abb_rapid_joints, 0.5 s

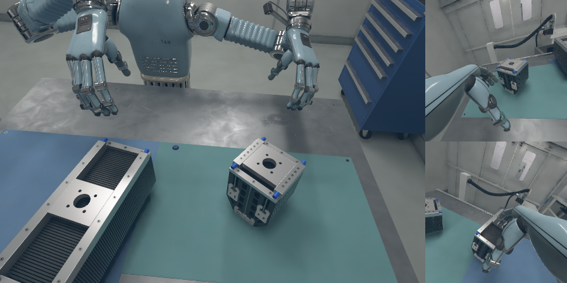R joints 106 41 -45 88 62 -90 71, 642 52 282, -6 30 -95, 100 4 -5, 108, tips 16 23 126, 25 155 127, 7 155 127, -11 156 122, -28 156 103. L joints 12 74 48 111 77 -89 41, 490 439 208, 11 -38 -92, -95 -33 2, 108, tips 16 -23 126, 25 -155 127, 7 -155 127, -11 -156 122, -28 -156 103. Torso joints 255. Camera 1103 283 622, -69 -3 -72, -8 100 3
T_ROB_R: MoveAbsJ [106.3,40.9,-45.0,88.5,61.8,-90.1,70.6], vmax, fine, tool0;
T_ROB_R: g_MoveTo 108.0;
T_ROB_R: Set_thumb [16.1,22.8,126.3];
T_ROB_R: Set_index [24.9,155.2,127.3];
T_ROB_R: Set_middle [6.5,155.1,127.3];
T_ROB_R: Set_ring [-11.4,155.8,122.5];
T_ROB_R: Set_little [-28.0,155.9,103.0];
T_ROB_L: MoveAbsJ [11.8,74.4,48.3,110.9,77.1,-89.3,40.9], vmax, fine, tool0;
T_ROB_L: g_MoveTo 108.0;
T_ROB_L: Set_thumb [16.1,-22.8,126.3];
T_ROB_L: Set_index [24.9,-155.2,127.3];
T_ROB_L: Set_middle [6.5,-155.1,127.3];
T_ROB_L: Set_ring [-11.4,-155.8,122.4];
T_ROB_L: Set_little [-28.0,-155.7,103.1];
Set_torso [255.1];

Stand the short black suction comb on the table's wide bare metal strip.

T_ROB_R: MoveAbsJ [104.2,32.2,-42.9,78.3,58.9,-79.2,73.2], vmax, fine, tool0;
T_ROB_L: MoveAbsJ [16.6,73.8,41.9,108.9,73.1,-85.5,61.5], vmax, fine, tool0;
